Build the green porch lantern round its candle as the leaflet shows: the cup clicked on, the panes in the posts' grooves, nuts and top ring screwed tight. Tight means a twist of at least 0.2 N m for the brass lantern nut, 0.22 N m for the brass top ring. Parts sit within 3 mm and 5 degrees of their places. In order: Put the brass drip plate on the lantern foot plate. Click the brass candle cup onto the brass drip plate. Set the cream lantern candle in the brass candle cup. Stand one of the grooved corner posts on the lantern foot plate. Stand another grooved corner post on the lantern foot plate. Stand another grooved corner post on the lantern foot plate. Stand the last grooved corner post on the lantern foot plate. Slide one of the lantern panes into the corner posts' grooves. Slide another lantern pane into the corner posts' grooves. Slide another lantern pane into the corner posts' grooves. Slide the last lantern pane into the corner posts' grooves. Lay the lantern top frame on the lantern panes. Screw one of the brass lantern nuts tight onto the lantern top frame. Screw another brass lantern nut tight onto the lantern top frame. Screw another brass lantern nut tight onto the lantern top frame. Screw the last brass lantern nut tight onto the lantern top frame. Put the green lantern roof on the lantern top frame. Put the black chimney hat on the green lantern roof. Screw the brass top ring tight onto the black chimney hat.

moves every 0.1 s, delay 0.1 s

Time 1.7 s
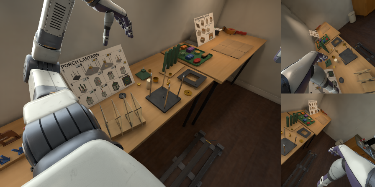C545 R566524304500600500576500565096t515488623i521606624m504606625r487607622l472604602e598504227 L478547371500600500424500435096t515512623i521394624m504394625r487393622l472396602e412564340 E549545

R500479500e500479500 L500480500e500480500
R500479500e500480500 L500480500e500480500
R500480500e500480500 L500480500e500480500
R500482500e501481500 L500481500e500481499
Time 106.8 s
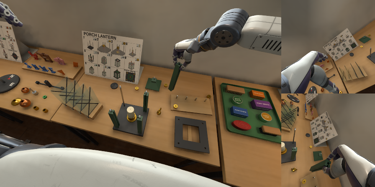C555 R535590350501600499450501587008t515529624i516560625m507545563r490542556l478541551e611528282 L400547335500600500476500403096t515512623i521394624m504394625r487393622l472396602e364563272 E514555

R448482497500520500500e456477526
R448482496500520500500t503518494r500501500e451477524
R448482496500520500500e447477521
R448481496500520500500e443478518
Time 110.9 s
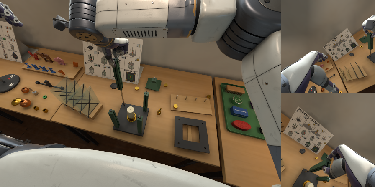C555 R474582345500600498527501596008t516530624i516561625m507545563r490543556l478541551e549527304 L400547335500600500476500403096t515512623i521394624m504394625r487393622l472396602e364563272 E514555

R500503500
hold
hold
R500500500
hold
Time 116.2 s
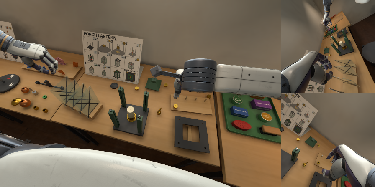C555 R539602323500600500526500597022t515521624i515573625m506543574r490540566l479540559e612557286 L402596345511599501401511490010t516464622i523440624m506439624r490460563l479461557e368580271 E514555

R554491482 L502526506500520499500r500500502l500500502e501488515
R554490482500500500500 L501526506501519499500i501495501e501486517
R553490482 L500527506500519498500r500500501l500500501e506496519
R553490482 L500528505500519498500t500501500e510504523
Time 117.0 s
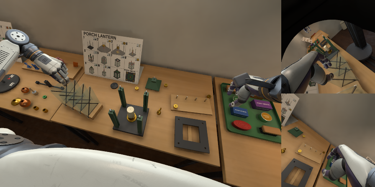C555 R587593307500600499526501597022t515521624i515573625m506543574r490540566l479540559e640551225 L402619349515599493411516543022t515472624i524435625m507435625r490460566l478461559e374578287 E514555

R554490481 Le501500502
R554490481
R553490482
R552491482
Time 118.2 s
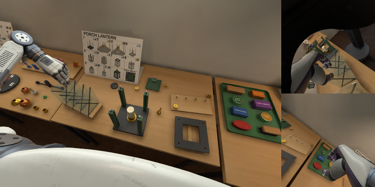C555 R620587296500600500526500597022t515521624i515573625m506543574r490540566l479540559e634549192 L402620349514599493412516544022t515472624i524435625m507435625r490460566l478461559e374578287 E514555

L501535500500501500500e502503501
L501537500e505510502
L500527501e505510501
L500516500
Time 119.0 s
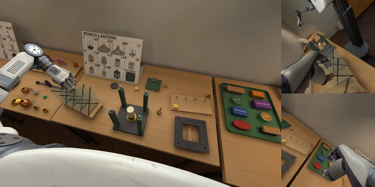C555 R620587296500600500526500597022t515521624i515573625m506543574r490540566l479540559e634549192 L403634350515599493412516545022t515472624i524435625m507435625r490460565l478461559e376582288 E514555

Lt500495500i500505500m500504500
Lr500500501
Lt500495500i500505500m500505500
Lt500495500i500505500m500505500
Lt500495500i500505500m500505500
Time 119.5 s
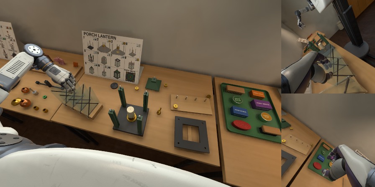C555 R620587296500600500526500597022t515521624i515573625m506543574r490540566l479540559e634549192 L403634350515599493412516545011t515466625i524441626m507440625r490460565l478461559e376582288 E514555

Lt500495500i500506500m500505500
Lt500495500i500506500m500505500
Lt500497500i500506500m500505500
Lt500500499m500505500
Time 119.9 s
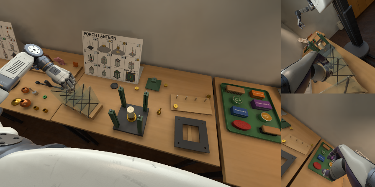C555 R620587296500600500526500597022t515521624i515573625m506543574r490540566l479540559e634549192 L403634350515599493412516545001t515462625i524447626m507446625r490460565l478461559e376582288 E514555

Lt501491497i498505498m499503499
L500500500t502482493i497508496m499505496r500500498l501500497
L500495500t503475490i497510495m499508495r500500497
L500486500m499508495
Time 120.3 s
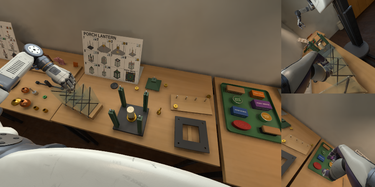C555 R620587296500600500526500597022t515521624i515573625m506543574r490540566l479540559e634549192 L403634349514599493412516545000t515460624i524447626m507447625r490460564l479461557e376582288 E514555

L500475500i497512495m499509495r500500497l501500497
L500476500m499510495r500500497
L500486500
Lr500500497l500500498
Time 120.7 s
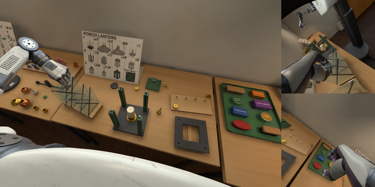C555 R620587296500600500526500597022t515521624i515573625m506543574r490540566l479540559e634549192 L403626349514599493412516545000t515460624i524447626m507447625r490460560l479461555e375579288 E514555

hold
hold
L501478499500499500500t502479491r500499498l500499499
L503456498500497500500
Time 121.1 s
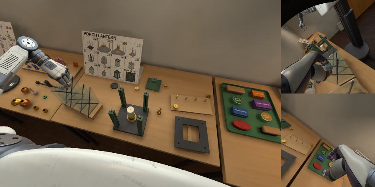C555 R620587296500600500526500597022t515521624i515573625m506543574r490540566l479540559e634549192 L403623349514599493412516544000t515460624i524448626m507447625r491460558l479461553e374578287 E514555

L504444498501496500500
L507446497500496500500r499499499l500499499
L510446496500496499500
L514448495500496499500
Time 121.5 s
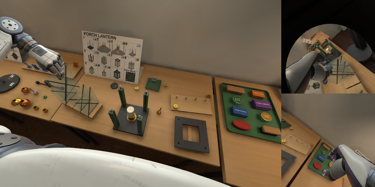C555 R620587296500600500526500597022t515521624i515573625m506543574r490540566l479540559e634549192 L405603349514599494410516540000t515460624i524448626m507447625r490459557l479459552e372572286 E514555

L518450492500496500500m498510494r500498499l500499499e495484497
L522452490500496500500e496485498
L527455488500496499500e497487499
L532460487500496499500
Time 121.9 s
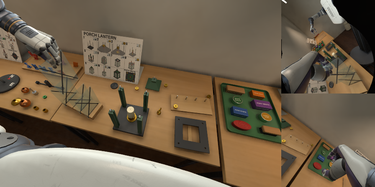C555 R620587296500600500526500597022t515521624i515573625m506543574r490540566l479540559e634549192 L415581345515599496407516534000t515460624i523448626m506447625r490457556l478458551e369564285 E514555

L536465484500496499500
L540470481500496499500
L543479478500496499500
L547487477500496499500
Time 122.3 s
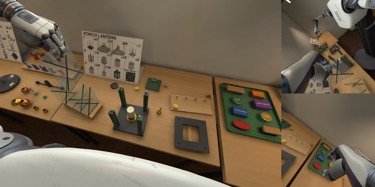C555 R620587296500600500526500597022t515521624i515573625m506543574r490540566l479540559e634549192 L428569338515599497406516529000t515460624i523448626m506447625r490457556l478458551e369562286 E514555

L549493480500496499500
L551497485500496499500
L553499489500496498500
L553501492500497498500
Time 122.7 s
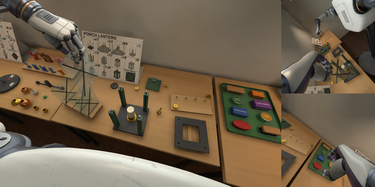C555 R620587296500600500526500597022t515521624i515573625m506543574r490540566l479540559e634549192 L449566330516599498404516524000t515460624i523448626m506447625r490457556l478458551e372565290 E514555

L549508494500498499500
L542516496e518513520
L529526498
L515534499
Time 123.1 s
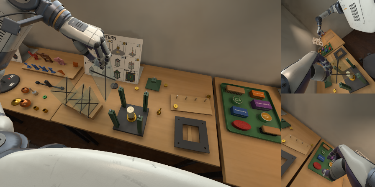C555 R620587296500600500526500597022t515521624i515573625m506543574r490540566l479540559e634549192 L468571328516599498404516522000t514460624i523448626m506447625r490457556l478458551e380571300 E514555

L506536499
L501531500
L500518500
hold
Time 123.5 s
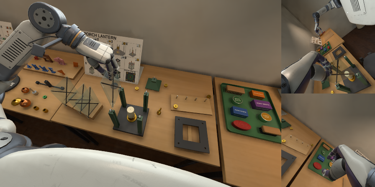C555 R620587296500600500526500597022t515521624i515573625m506543574r490540566l479540559e634549192 L471585327517599498404517522000t514460624i523448626m506447625r490457556l478458551e379576296 E514555

L500500500
hold
hold
L499501500500500502500
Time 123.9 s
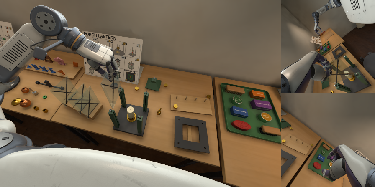C555 R620587296500600500526500597022t515521624i515573625m506543574r490540566l479540559e634549192 L470585327517599498404517522000t514460624i523448626m506447625r490457556l478458551e379576296 E514555

L499502501500499504500
hold
L500500500
hold
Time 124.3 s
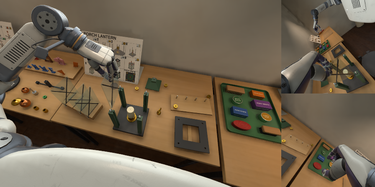C555 R620587296500600500526500597022t515521624i515573625m506543574r490540566l479540559e634549192 L470586328514599498403514521000t514460624i523448626m506447625r490457556l478458551e379576297 E514555

hold
hold
hold
L500500500500501500500
L500501500
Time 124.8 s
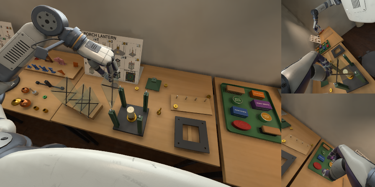C555 R620587296500600500526500597022t515521624i515573625m506543574r490540566l479540559e634549192 L470586328514599498403514521000t514460624i523448626m506447625r490457556l478458551e379576297 E514555

L500502500
L500503500
L500503500
L500503500
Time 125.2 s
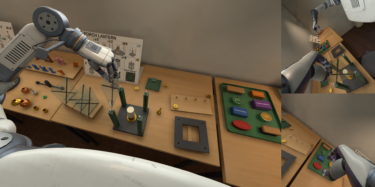C555 R620587296500600500526500597022t515521624i515573625m506543574r490540566l479540559e634549192 L470587328514599498403514522000t514460624i523448626m506447625r490457556l478458551e379576297 E514555

L500503499
L500504499
L500505500
L500504500
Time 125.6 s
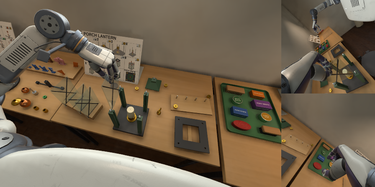C555 R620587296500600500526500597022t515521624i515573625m506543574r490540566l479540559e634549192 L470588327514599498403514522000t514460624i523448626m506447625r490457556l478458551e379577296 E514555

L500503500
L500502500
hold
hold
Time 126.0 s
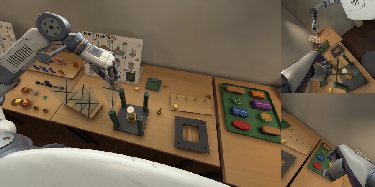C555 R620587296500600500526500597022t515521624i515573625m506543574r490540566l479540559e634549192 L470590328514599498403514522000t514460624i523448626m506447625r490457556l478458551e379577295 E514555

hold
L500509500
L500520500
L500531499i497513494m499509495
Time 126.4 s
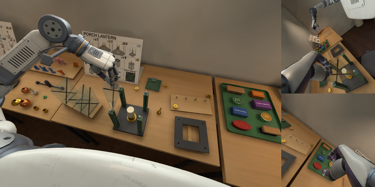C555 R620587296500600500526500597022t515521624i515573625m506543574r490540566l479540559e634549192 L470594328514599498403514522000t514460624i523448626m506447625r490457556l478458551e378578294 E514555

L500537499
L499540500
L499539500
L500539500
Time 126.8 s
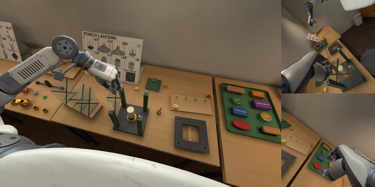C555 R620587296500600500526500597022t515521624i515573625m506543574r490540566l479540559e634549192 L470608328514599498403514522000t514460624i524448625m505447625r490457556l478458551e377581291 E514555

L501538499
L500538500
L500536500e500508494
L500529500
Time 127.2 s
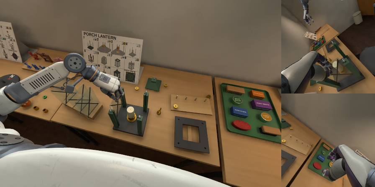C555 R620587296500600500526500597022t515521624i515573625m506543574r490540566l479540559e634549192 L470626327514599498403514522000t514460624i524448625m505447625r490457556l478458551e378586287 E514555

L500518500
L500510500
L500506500
hold
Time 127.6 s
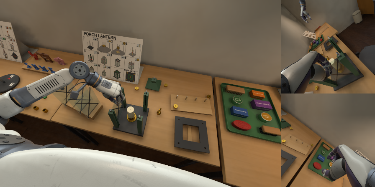C555 R620587296500600500526500597022t515521624i515573625m506543574r490540566l479540559e634549192 L470631328514599498403514522000t514460624i524448625m505447625r490457556l478458551e378588286 E514555

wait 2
L500500500t501489497i498507498m500505498
Lt500499500i500501500m500501500
Lt500502500i500498500m500498500
Lt500504500i500495500m500496500
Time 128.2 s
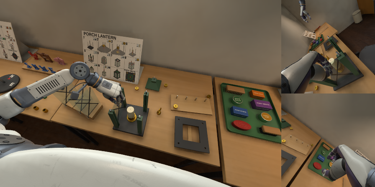C555 R620587296500600500526500597022t515521624i515573625m506543574r490540566l479540559e634549192 L470632328514599498403514522000t514461625i524447626m505447625r490457556l478458551e378588286 E514555

Lt500510499i500488499m500489499r500501502l500501501
Lt501513499i500484500m500487500r500503503l501503503
Lt501509500i500490500m501491501r500502506l500501504
Lm501496501r500501504l500501503
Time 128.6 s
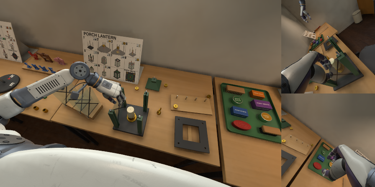C555 R620587296500600500526500597022t515521624i515573625m506543574r490540566l479540559e634549192 L470632328514599498403514522023t515472624i524434625m505435625r490459558l478460553e378588286 E514555

Lr500500503l501500506
Lr500500502
L500496500r500500502
L500490500r500500502
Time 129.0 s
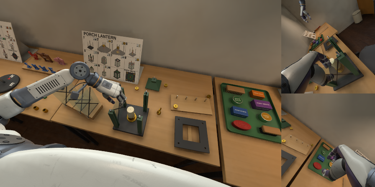C555 R620587296500600500526500597022t515521624i515573625m506543574r490540566l479540559e634549192 L470632328514599498403514522027t515474624i524432626m506433626r490460562l479461558e378588286 E514555

L500476500r500500502
L500458500r500500502
L489457503500501500500t500497499i500502499m500502499r500500502
L470476510500503500500t500492499i499505499m500504499r500500499l500500499
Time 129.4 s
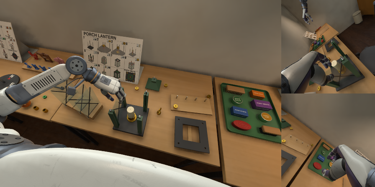C555 R620587296500600500526500597022t515521624i515573625m506543574r490540566l479540559e634549192 L470619328514599498403514522026t515474624i524433626m506433626r490460565l479460559e376582288 E514555

L454495516499504500500t500497500i500502500m500502500r500500501l500501500
L447502519499505499500t501493498i499503499m500503499r500500499l500500499
L446502519499505499500t500503501i500499501m500499501r500500501l500500501
L447501519500505500500
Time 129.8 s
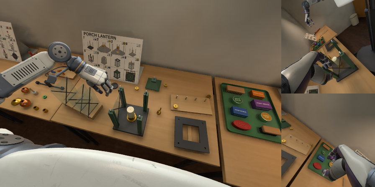C555 R620587296500600500526500597022t515521624i515573625m506543574r490540566l479540559e634549192 L451616334514599497405515527016t516467623i523437625m506436625r490460565l479461559e371574283 E514555

L448501518500505501500m500498501
L447502519500504501500
L447502519499504500500
L446502519499505500500
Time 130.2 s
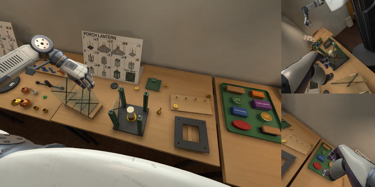C555 R620587296500600500526500597022t515521624i515573625m506543574r490540566l479540559e634549192 L429616342514599496407515533022t515472625i523435626m506434626r490460566l479461560e369572282 E514555

L448503518499505501500
L448503519500505501500e508505514
L448502519500505501500
L448502519500505501500
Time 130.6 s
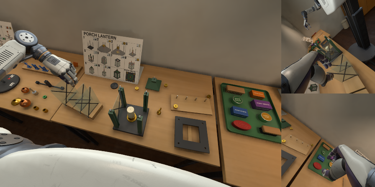C555 R620587296500600500526500597022t515521624i515573625m506543574r490540566l479540559e634549192 L410617349515599495409516539022t515472625i523435626m506434626r490460566l479461560e372573285 E514555

L456505517499504501500e515501525
L468508513499503501500e513498522
L480507508e509498515
hold
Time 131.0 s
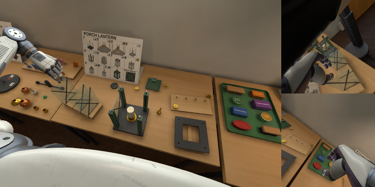C555 R620587296500600500526500597022t515521624i515573625m506543574r490540566l479540559e634549192 L391619356515599493412517544022t515472625i523435626m506434626r490460566l479461560e378574295 E514555

hold
L500501500500501501500
hold
hold
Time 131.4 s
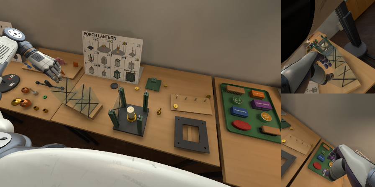C555 R620587296500600500526500597022t515521624i515573625m506543574r490540566l479540559e634549192 L389620356514599493412516545022t515472625i523435626m506434626r490460566l479461560e378574296 E514555

L501518500
L501534500
L500537499
L500527500
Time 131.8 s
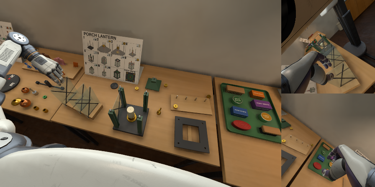C555 R620587296500600500526500597022t515521624i515573625m506543574r490540566l479540559e634549192 L389627356514599493412516545022t515472625i523435626m506434626r490460566l479461560e379577297 E514555

L500516500
L500509500
L500503500
Lr500500501
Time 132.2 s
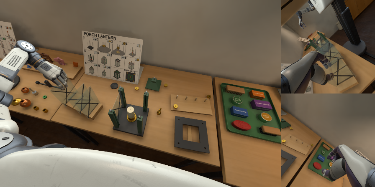C555 R620587296500600500526500597022t515521624i515573625m506543574r490540566l479540559e634549192 L389634356515599493412516545022t515472625i523435626m506434626r490460565l479461560e381580298 E514555

hold
hold
Lt500494500i500507500m500506500
hold
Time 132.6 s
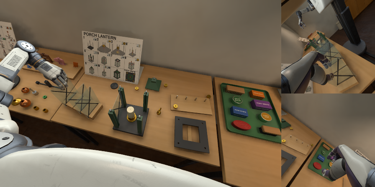C555 R620587296500600500526500597022t515521624i515573625m506543574r490540566l479540559e634549192 L390635356514599493412516545022t515472625i523435626m506434626r490460565l479461560e381580298 E514555

Lt500494500i500507500m500506500
Lt500494499i500507499m500506499
Lt500495500i500507500m500506500
Lt500495500i500507500m500506500
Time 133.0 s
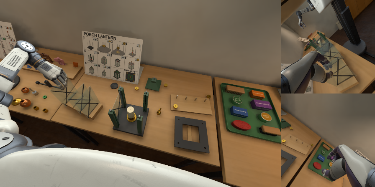C555 R620587296500600500526500597022t515521624i515573625m506543574r490540566l479540559e634549192 L390635356514599494412516545008t515465625i524443626m506442626r490460565l479461560e381580298 E514555

Lt500501500m500505500
Lt500495498i499504498m500502499
Lt501486495i498507497m499504497r500500498l500500498
Lt502477491i497509495m499507495r500500497
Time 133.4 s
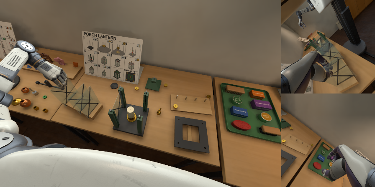C555 R620587296500600500526500597022t515521624i515573625m506543574r490540566l479540559e634549192 L389635356514599494412516545001t515464625i524449626m506448625r490460565l479461560e381580298 E514555

Lt503475490i498509496m499507496l501500497
Li498510495m500508496r500500497
L500500500i497512495r500500497l501499498
L500496500l500500498
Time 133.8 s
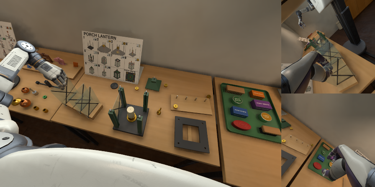C555 R620587296500600500526500597022t515521624i515573625m506543574r490540566l479540559e634549192 L389635356514599493412516545000t515461624i524449626m506448624r490459561l479461557e381580298 E514555

L500490500r500500497l500500498
L500480500
L500474500m498509495r500499497l500499498
L500481500
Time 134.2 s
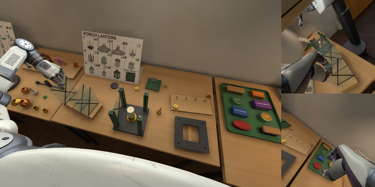C555 R620587296500600500526500597022t515521624i515573625m506543574r490540566l479540559e634549192 L390630356514599493412516545000t515461624i523449626m507448624r490460558l479460554e380577297 E514555

L500492499
L500499500r499499499l500499498
hold
hold
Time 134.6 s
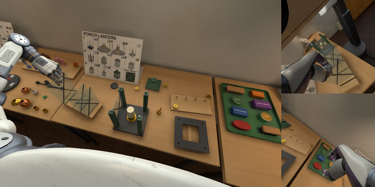C555 R620587296500600500526500597022t515521624i515573625m506543574r490540566l479540559e634549192 L389626356514599493412516545000t515461624i523449626m505448624r490459557l478459552e379577296 E514555

L509480499500499500500
L518460498500498500500
L522449497500498500500e488483489
L523449495500497500500e489483492
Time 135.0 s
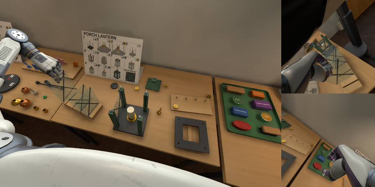C555 R620587296500600500526500597022t515521624i515573625m506543574r490540566l479540559e634549192 L394616356514599493411516543000t515461624i523449626m505448624r490458556l478459551e376573294 E514555

L524449493500497499500e490484492
L525450490500497499500e491486491
L525452487500497499500t502479491r500499499e491485490
L526454484500497500500e491484489
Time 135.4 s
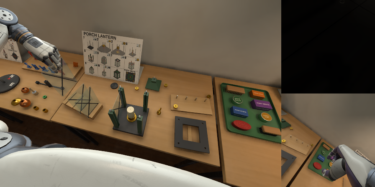C555 R620587296500600500526500597022t515521624i515573625m506543574r490540566l479540559e634549192 L404595352514599494409515540000t515461624i523449626m505448624r490458556l478459551e372566290 E514555

L528456481500497499500
L531459479500498499500
L536463479500498499500
L540467480500497499500
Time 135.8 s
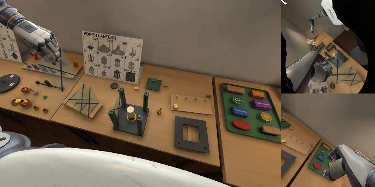C555 R620587296500600500526500597022t515521624i515573625m506543574r490540566l479540559e634549192 L416577344514599495408515536000t515461624i523449626m505448624r490457556l478459551e369561287 E514555

L543473481500497499500
L546477481500497499500
L549481482500497499500
L552484484500497499500
